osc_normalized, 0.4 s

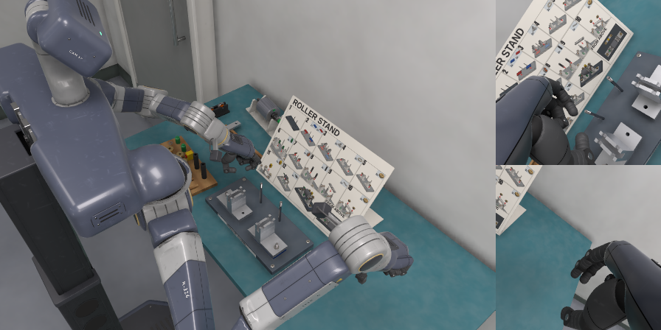R 364 -519 367, -1 0 -100, 100 0 -1, 41, tips 15 19 124, 23 74 126, 6 75 125, -10 40 66, -22 39 60. L 401 -30 218, -2 6 -100, -91 41 4, 13, tips 18 -27 107, 17 -67 108, 7 -44 74, -10 -41 66, -21 -39 59. Base. Camera -109 -733 1130, 42 56 -71, 79 -61 0

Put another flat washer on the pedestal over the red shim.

[0.000, 0.000, 0.000, 0.000, 0.000, 0.000, 0.16, 0.000, 0.000, 0.000, 0.000, 0.000, 0.000, 0.000, 0.000, 0.000, 0.000, 0.000, 0.000, 0.000, 0.000, 0.000, -0.007, 0.609, 0.003, -0.024, -0.019, 0.273, 0.71, 0.000, 0.000, 0.000, 0.000, 0.000, 0.000, 0.000, 0.000, 0.000, 0.000, 0.000, 0.000, 0.000, 0.000, 0.000, 0.000, 0.000, 0.000]
